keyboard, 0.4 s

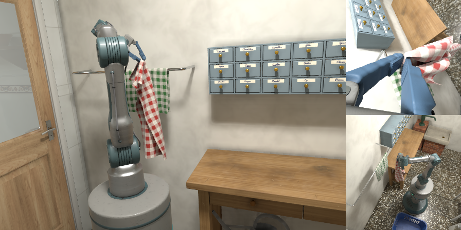R -153 49 1332, 73 65 20, -64 76 -13, 2. Camera 1509, -2 25 97, 100 7 0

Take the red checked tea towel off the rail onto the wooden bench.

> d83 f13 s3 k1 e15 j5 x2
